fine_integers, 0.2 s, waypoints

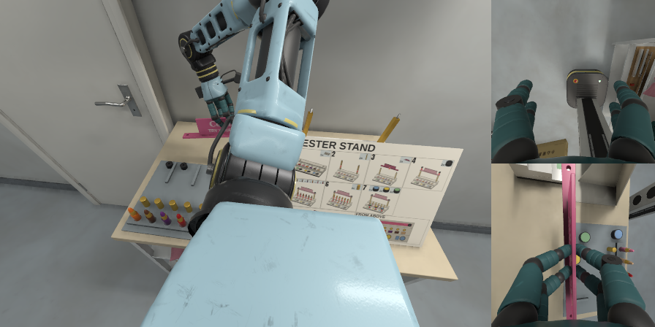R 181 -586 224, -34 20 -92, -1 98 21, 0, tips 18 -7 129, 19 7 131, -19 6 130, -19 -8 130. L 383 149 62, 0 0 -100, 0 -100 0, 112, tips 19 66 131, 19 -66 131, -19 -66 131, -19 66 131. Base. Head -83 48. Camera 62 -80 601, 8 -66 -75, -99 -12 0
18134,-58639,22429,712,-27798,-2963,0,1815,-717,12949,1857,669,13097,-1857,598,13005,-1857,-814,12961,38255,14928,6180,-31415,0,36,11170,1857,6612,13103,1857,-6615,13100,-1857,-6615,13101,-1857,6616,13100,0,0,0,-14520,8426

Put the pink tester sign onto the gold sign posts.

13556,-63565,25845,484,-27605,-2586,0,1818,2060,11066,1857,-3512,9401,-1857,-3281,9613,-1857,3067,9708,38270,14945,6171,-31406,2,33,11170,1857,6612,13103,1857,-6615,13100,-1857,-6615,13101,-1857,6616,13100,12,6,0,-14497,8423
